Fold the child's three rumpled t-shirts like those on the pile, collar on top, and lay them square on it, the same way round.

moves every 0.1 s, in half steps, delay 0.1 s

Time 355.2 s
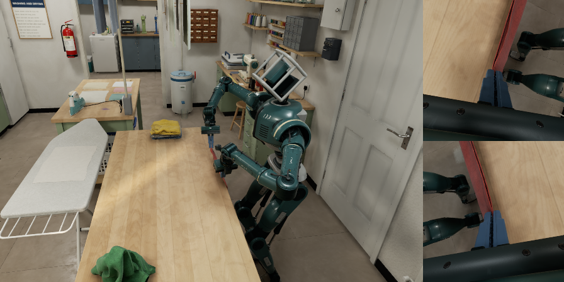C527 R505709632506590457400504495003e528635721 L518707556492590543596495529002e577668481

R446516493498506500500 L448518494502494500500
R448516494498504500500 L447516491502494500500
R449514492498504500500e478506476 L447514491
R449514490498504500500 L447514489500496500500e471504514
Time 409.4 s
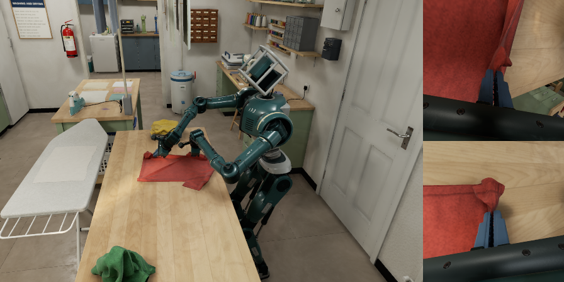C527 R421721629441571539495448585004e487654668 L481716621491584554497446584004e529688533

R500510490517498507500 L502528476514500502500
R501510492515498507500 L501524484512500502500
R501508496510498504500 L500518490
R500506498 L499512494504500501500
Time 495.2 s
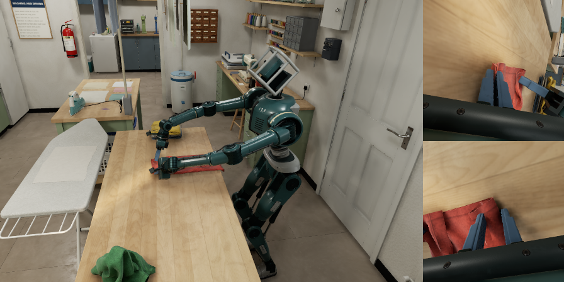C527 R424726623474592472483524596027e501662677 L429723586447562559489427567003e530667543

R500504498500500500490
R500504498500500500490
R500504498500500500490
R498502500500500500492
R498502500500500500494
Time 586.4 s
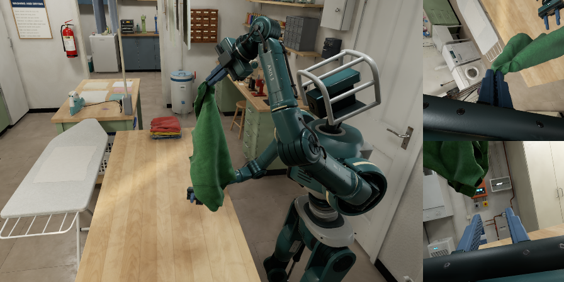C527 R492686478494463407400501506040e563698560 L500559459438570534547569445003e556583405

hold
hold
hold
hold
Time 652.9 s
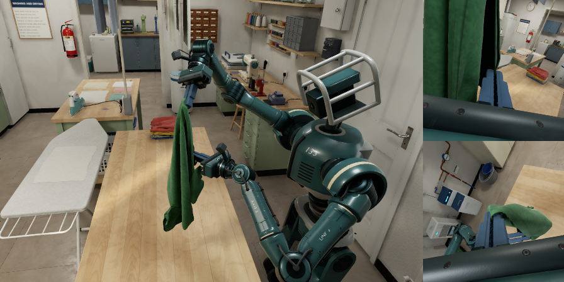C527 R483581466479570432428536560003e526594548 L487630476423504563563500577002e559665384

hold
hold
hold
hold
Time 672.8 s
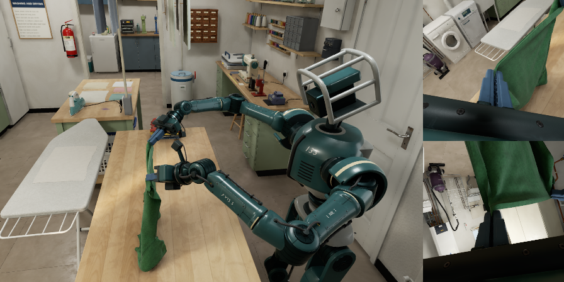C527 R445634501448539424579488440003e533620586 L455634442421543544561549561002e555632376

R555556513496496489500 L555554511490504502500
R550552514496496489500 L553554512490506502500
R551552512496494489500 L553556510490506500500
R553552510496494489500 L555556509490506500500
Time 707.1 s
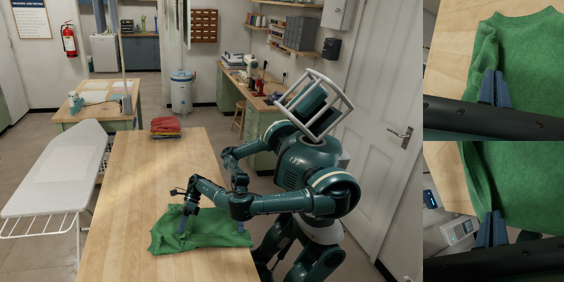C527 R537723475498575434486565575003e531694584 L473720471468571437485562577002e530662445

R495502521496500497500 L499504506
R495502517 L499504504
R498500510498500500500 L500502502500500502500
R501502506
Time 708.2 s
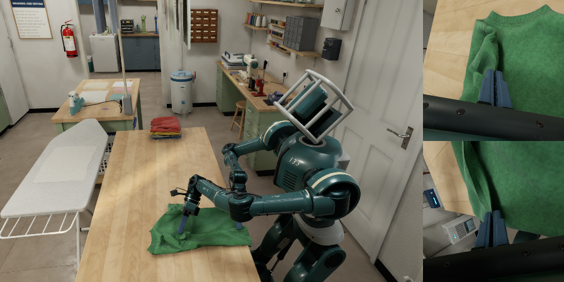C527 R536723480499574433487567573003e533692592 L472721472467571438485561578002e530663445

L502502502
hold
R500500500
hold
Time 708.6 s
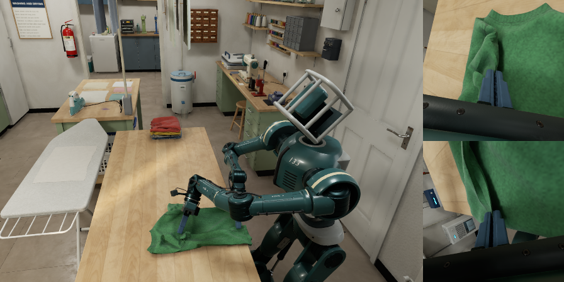C527 R535723481499574433487567573003e533691593 L473721472468571437485562577002e530664446

hold
R500500500500500500515 L500500500500500500516
hold
hold
hold
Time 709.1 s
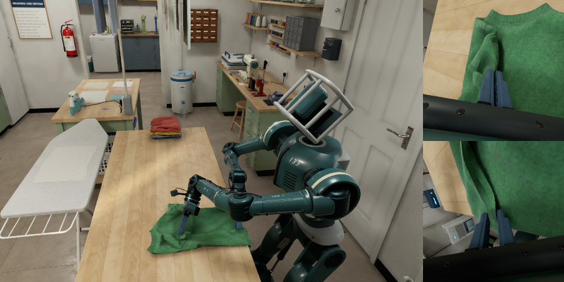C527 R535723481499574433487567573018e533691593 L473721472468571437485562577002e530664446

hold
hold
hold
hold
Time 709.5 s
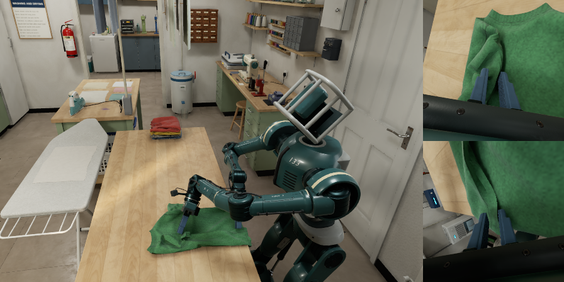C527 R535723481499574433487567573018e533691593 L473721472468571437485562577018e530664446

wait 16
R499494504502500500510 L501496504
R498488510 L503488509502500498500
R497478520504500501500 L505476517506502499500
R493468531508500501500 L507466521510502502500
R477458543517500505500 L512460514518498501500e494472473
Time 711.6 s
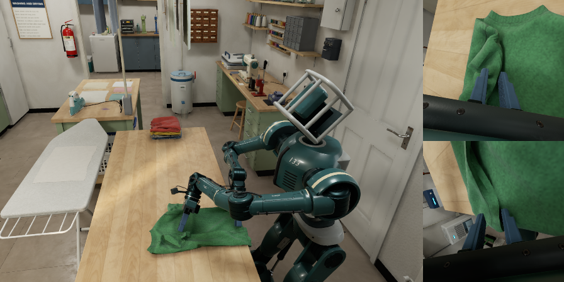C527 R535721483499575434487565575028e533689594 L473719474468572439485560578018e530662446

R459456552525502508500 L514458498526496500500
R447460556527502510500 L515462484529498498500
R438464557527502510500 L512470478529498498500
R430472556527502508500e488448510 L510476475528498500500
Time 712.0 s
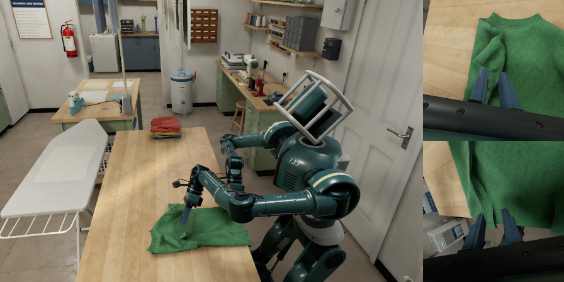C527 R527712493494584446484553584028e529679598 L476710475468581451484546587018e529657436

R427480553525502508500 L510480473528496500500
R421490552525502510500 L511488469529498498500
R419498550524502512500 L509496469527498498500
R416498545524502512500 L507498467524498500500
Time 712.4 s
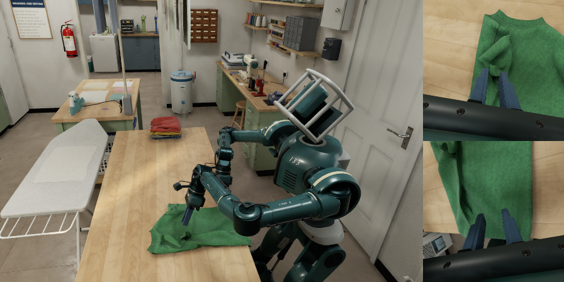C527 R512708505487592462482535592028e527670599 L478706469468589469482527595018e532656420

R413498541523502510500 L509500467524500500500
R412500535521502509500 L510502465522500499500
R412502531520502511500 L508502465520500499500
R413504527520502511500e479484477 L508502465520500499500
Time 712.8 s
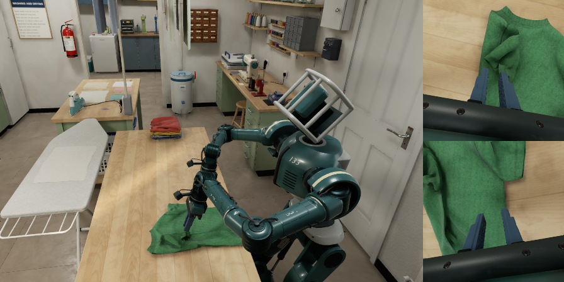C527 R493707513480595478482518597028e524666597 L480706462468594485482510598018e538659407

R413504523519502511500 L508502463520500499500
R427506517515500508500 L505500466518498499500
R444506509511500506500 L504498474512498498500
R461504506509502506500 L504500485508500499500
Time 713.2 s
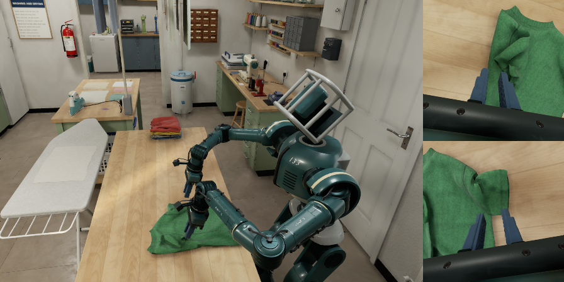C527 R475709518473596491481504598028e520664592 L482706454468595499481495598018e545662396

R477504503 L504502490
R490502500502500502500 L501502494502500500500
hold
hold
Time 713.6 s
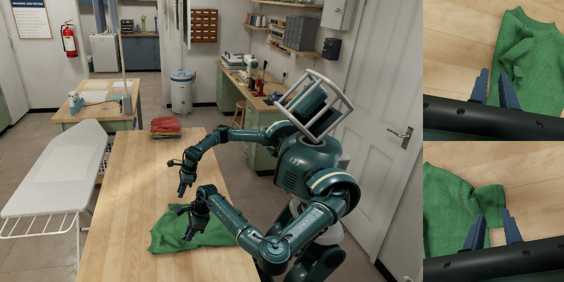C527 R469709519470595495482500598028e519664589 L483706452468595502481491598018e548662393

hold
L500500502500498498504
L498498502502494498500
L493498503502488498500
L491502505502484498500
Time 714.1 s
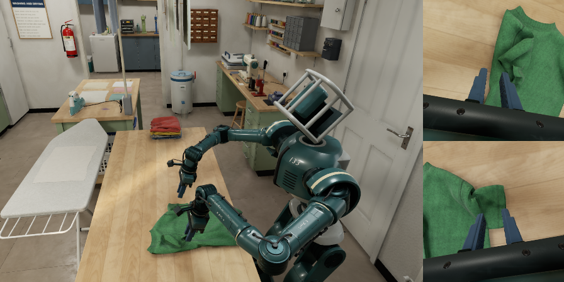C527 R469709519470595495482500598028e519664589 L482706452469595503479491597022e547663393

L489504508504478499500
L486506510506472499500
L484510512506470499500
L484512512505470497500e484502522
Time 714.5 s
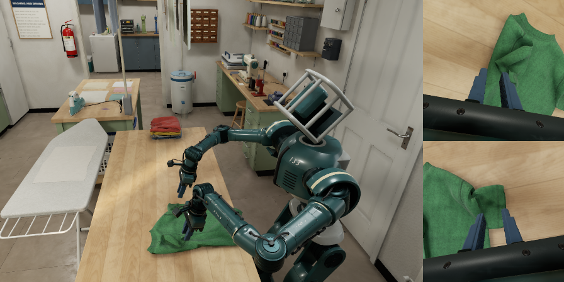C527 R469709519470595495482500598028e519664589 L480707453470595501464488593022e545663396

L486514510505470497500
R500500500 L487514508506470499500
L489516508506470499500
L489518506507470497500
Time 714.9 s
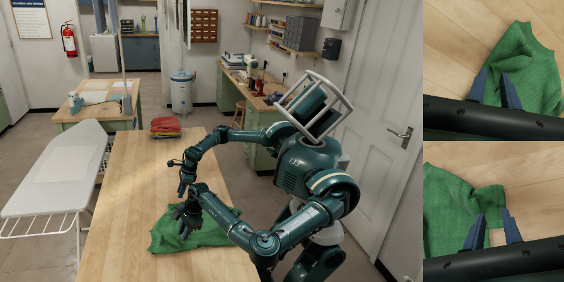C527 R469709519470595495482500598028e518664589 L477710455472596498444485582022e542665401

L489522508507470497500
L489524508504470499500
L488530510506470499500
L488534510507472497500
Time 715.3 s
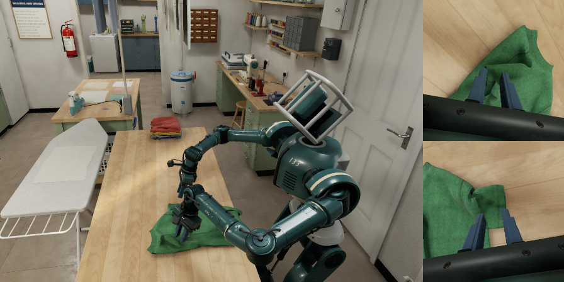C527 R469709519470595495482500598028e518664589 L474714457474597496427483566022e540668405

L490534511506476499500
L495530507504484499500
L497522504502490498500
L498514500502494500500
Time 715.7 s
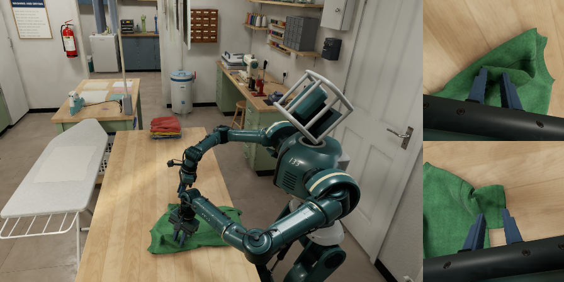C527 R469709519470595495482500598028e518664589 L473721459476597496416482552022e539672409

hold
hold
hold
hold
hold
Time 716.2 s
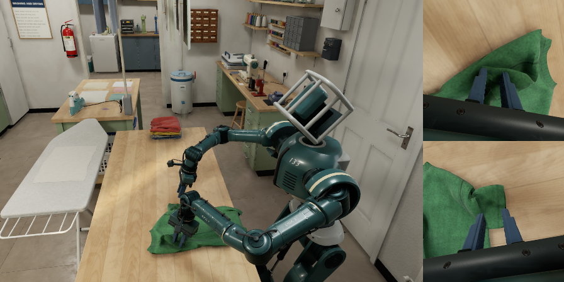C527 R469709519470595495482500598028e518664589 L472723459476597496415481549022e539673410

L500502500
L498504500
hold
L500504500
L500504500
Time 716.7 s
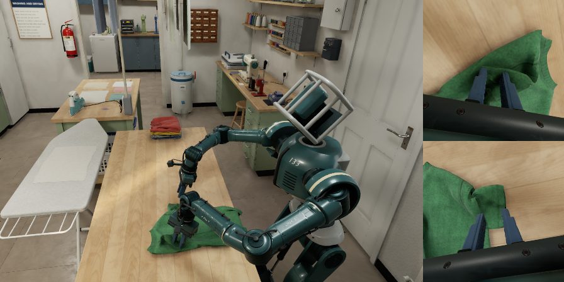C527 R469709519470595495482500598028e518664589 L472724459476597496415481549022e539673410

L500504500
L498504500
L498504502
hold
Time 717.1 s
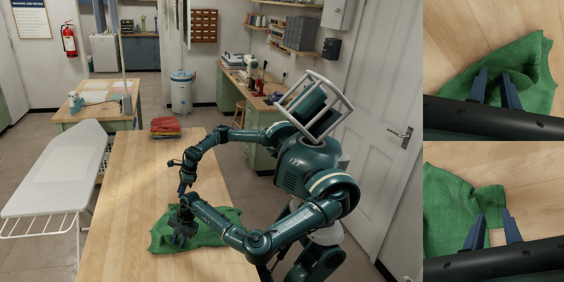C527 R470709519470595495482500598028e518664589 L472724459476597496415481549022e539673410

hold
hold
L500502500500500500490
L500502500500500500490
L500502500500500500490
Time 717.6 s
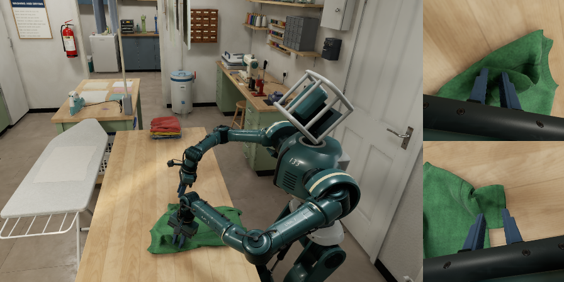C527 R470709519470595495482500598028e518664589 L472724459476597496415481549015e539673410

L500502500500500500494
L500502500500500500495
hold
L498504500
hold
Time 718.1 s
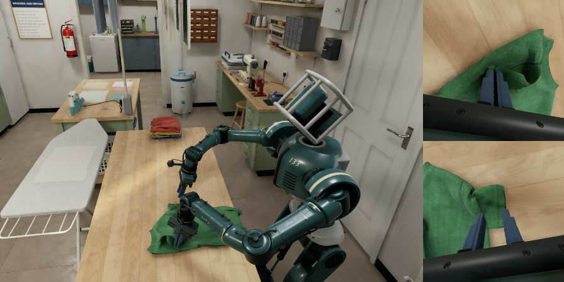C527 R470709519470595495482500598028e518664589 L472725459476597496415481549002e539673410

hold
hold
hold
L500504498
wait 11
L498504500
hold
hold
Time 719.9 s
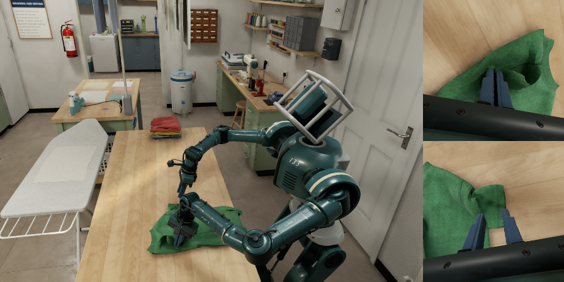C527 R470709519470595495482500598028e518664589 L472725459476597496415481549002e539674410

L500504498
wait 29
L500500500498500500500
L500494500496502501500
R498500500498500500500 L498486500494506501500
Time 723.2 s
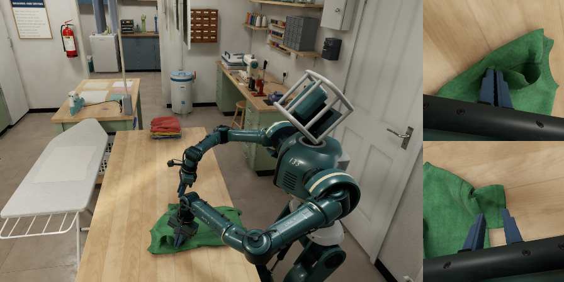C527 R470709519470595495482500598028e518664589 L472725459476597495415482550002e539673411

L498478500490510502500
R500500502496500499500 L495470505485514504500
R500502502494500499500 L494466509481518505500
R499502504494500499500 L492470515479520505500
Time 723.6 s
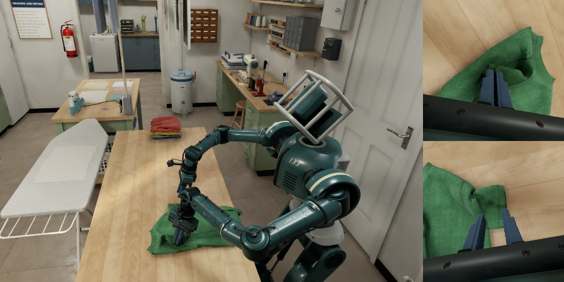C527 R469709519470595493482502598028e519664589 L471720460474596489420485558002e538671412

R499500504494500499500 L493478521477520503500
R497500506494500499500e506494511 L492482525476520500500
R497500506494500499500 L491486529478520499500
R497500506494500499500 L491490529482518499500
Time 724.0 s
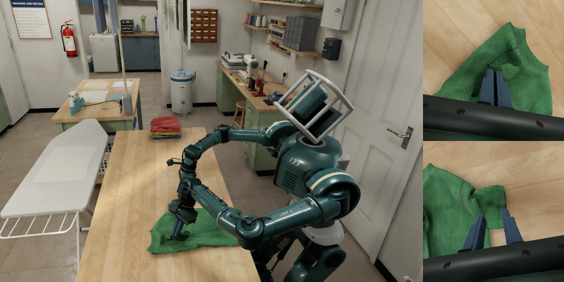C527 R469709520471595489482506598028e520665592 L469715464470593478430495571002e534666418

R499502506 L494494525484514499500
R499500504498500500500 L495494517490510500500
R502502500 L496498510494506499500
hold
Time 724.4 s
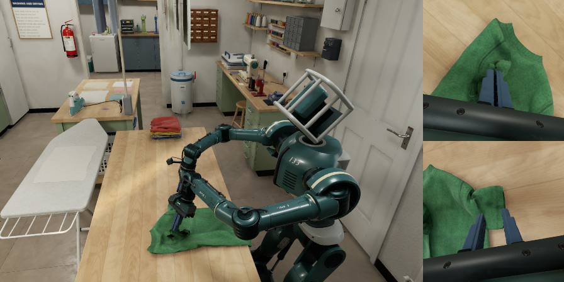C527 R469710521472595486482509598028e521664593 L468713469468590471437502578002e532663426

L500500502
R500500500
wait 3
R500500500498500500500 L500502502498502500500
L499502504496504499500
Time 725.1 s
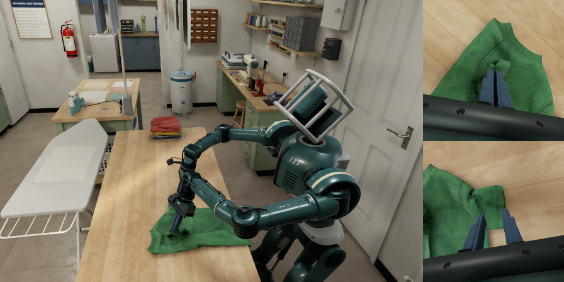C527 R469710521472595486482509598028e521665593 L468713469468590471437503578002e532663427

R500498502498502500500 L498500510492508499500
R501498504498502500500 L498500516488512498500
R501498506496500499500 L499504522484514498500
R501498506494500499500 L498506526480518497500
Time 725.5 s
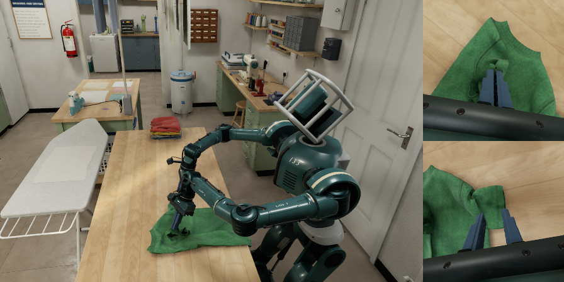C527 R469709521472595485483510598028e522665594 L467714471468589468442508581002e531663430

R499498506494500499500 L496506528478520497500
R499498506496500499500 L494508527480520497500
R499498506496500499500 L492514527481520495500
R499498504496500499500 L492518527481520493500
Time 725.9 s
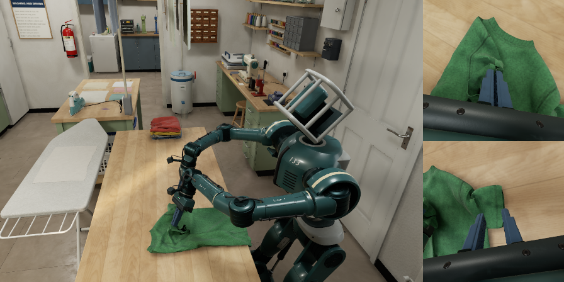C527 R469709522472594481483514597028e523665596 L466715477465585460454522586002e530662439

R499500504496500499500 L494518523485516494500
L495516517489512494500
R500500502498500500500 L496510510
L499504504498502500500
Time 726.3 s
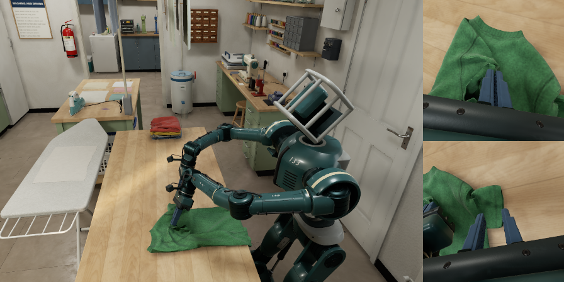C527 R469709523473594479483517597028e524665598 L465719482464581454466535587002e530663449

hold
L500500500
hold
hold
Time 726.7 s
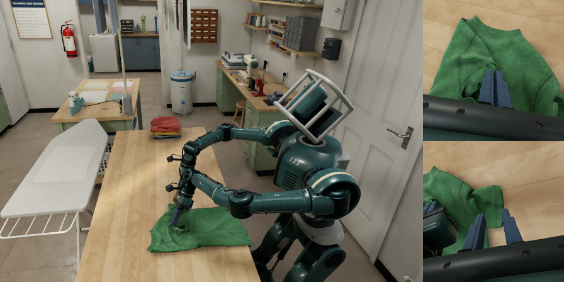C527 R469709523473594478483517597028e524665598 L465719482464581454466535587002e530663450

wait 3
R499502506 L500502500
R498502516498500500500 L500506502498500500500
R495502530496500499500 L501512506496502499500
R494502540496500499500 L500516510496504499500
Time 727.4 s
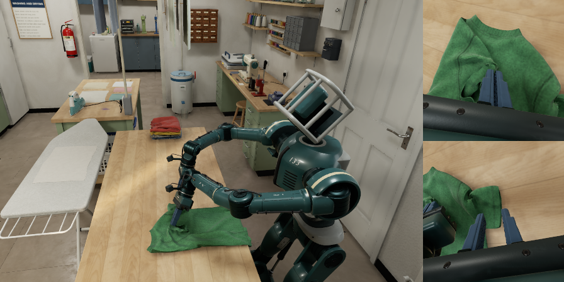C527 R468709525473594478483518597028e525665599 L465720483464581453466536587002e531664450

R493502533496500497500 L501514508496502499500
R495502521 L499508504
R497502508
hold
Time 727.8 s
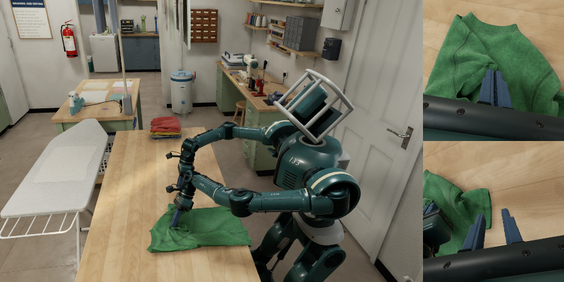C527 R467710531474594476483520596028e528665603 L465722484464580452467538587002e531665453

hold
hold
L500502500500500500514
hold
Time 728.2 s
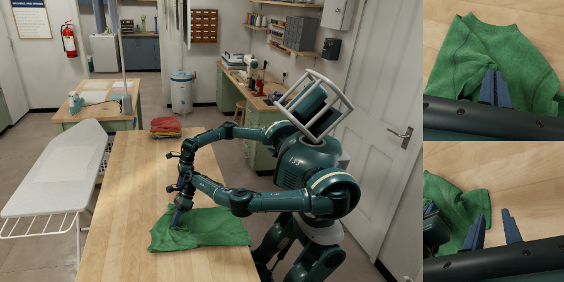C527 R467710531474594476483520596028e528665603 L465722484464580452468538587003e531665453

hold
hold
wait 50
R500498502 L503494507
R501498504 L504488513
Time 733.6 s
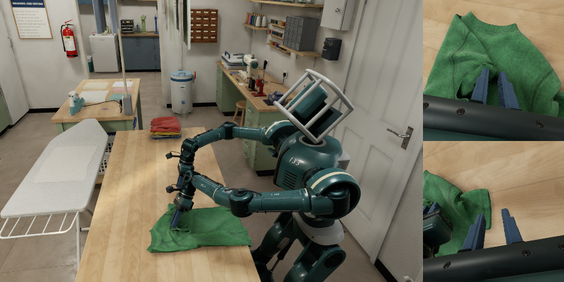C527 R467710531474594476483520596028e528665603 L465723484464580452468538587016e531665453

R501496504500500502500 L509476518e496482501
Re503496505 L516464517504500501500
L527446510510502498500e491470466
R501496494502498502500 L538434506517502495500
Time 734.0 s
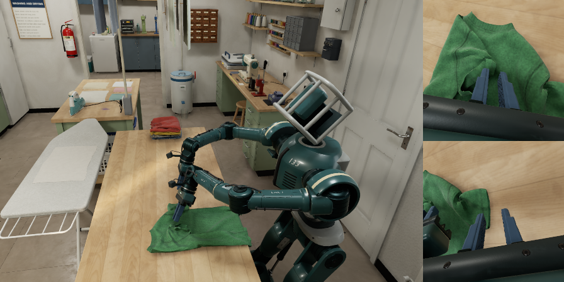C527 R467709532473593475483520596028e528666604 L467716488463581454468536588016e530662453

R504504490506498501500 L554452506522502489500
R500502486508500501500 L565468514522502487500
R499502484508500501500 L574482522522504487500e499502455
R499502482506500501500 L579488529522504489500
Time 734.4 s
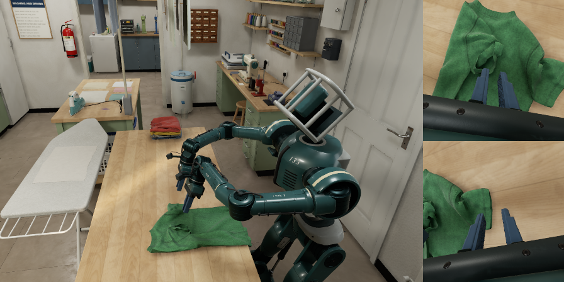C527 R467709529473594480482516597028e526664601 L481706491469590470473522594016e529658439

R499504482506500501500 L582494533520502489500e500506472
R499504482506500501500e485502481 L586498534518502489500e499496480
R499506482508500501500 L586498534518504489500
R499504482508500501500 L585498536520504489500
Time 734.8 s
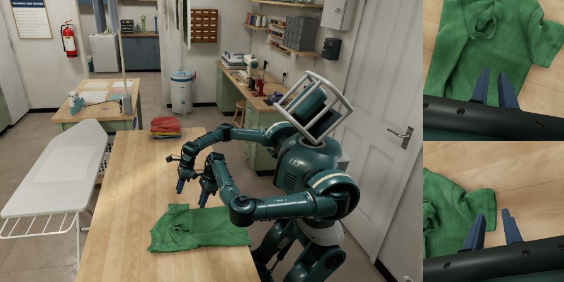C527 R467710526472595483482512598028e524665598 L496705497474595482476511596016e529659435

R499512482508500501500 L583510537518504489500e505522495
R495514481508500501500 L579518539516504488500
R497514481508500501500 L579524537516504488500
R497516483510500502500 L576528532516504490500
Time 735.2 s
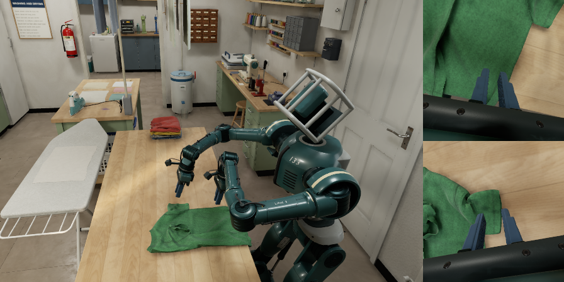C527 R467712522471595489482506598028e521664593 L514708505480598496479500598016e530663434

R496512487508500503500 L562524528513504492500
R496510489506500501500 L549520526511502494500
R499508494 L531514519507502495500
R499504496502500500500 L519508511503502496500
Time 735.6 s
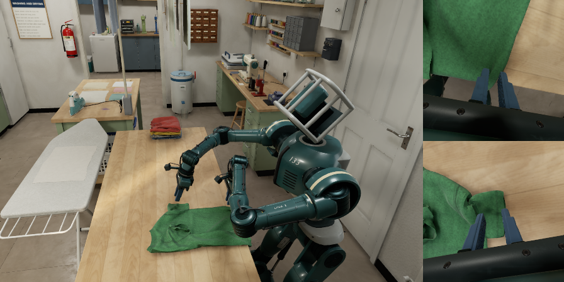C527 R466715519470595494482500598028e519665588 L526712511485599505481492598016e532670435

hold
L502502500
hold
L500500500
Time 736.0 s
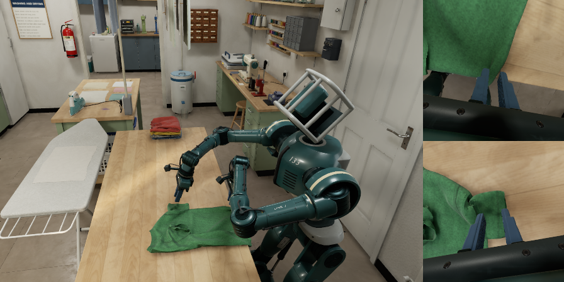C527 R466715519470595495482500598028e518665588 L527713512486599506481492598016e532671435

L500500500502500500504
R498502500 L501504504
R498506500 L503508507500500498500
R496514499 L504516511
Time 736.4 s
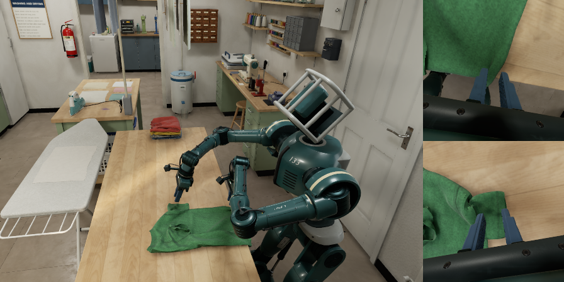C527 R465715519470595495482500598028e518665588 L528714513486599507482491598020e532672435

R494522499 L506524513498500498500
R492532499 L510530514498500498500e499508516
R490536498500502500500 L512534514498500498500
R492532501 L511532510498500498500
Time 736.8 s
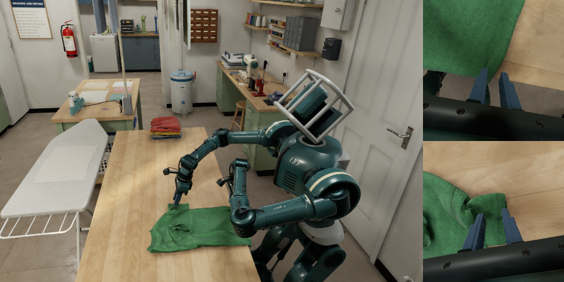C527 R464722519470595495482500598028e518669586 L529720516489599505481493598020e533674439

R494524501 L507528507498500500500
R498518502 L504520503498500500500
R500512500 L502514500
hold
